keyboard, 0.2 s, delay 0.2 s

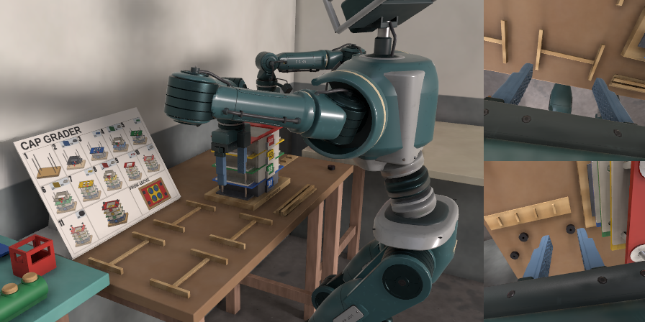R 80 413 1583, 1 100 0, -49 0 -87, 36. L -26 422 1138, 0 100 0, 50 0 87, 84. Base. Camera 584, 0 32 95, 100 0 0

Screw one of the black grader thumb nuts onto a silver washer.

R> a16 f39 w6 q23
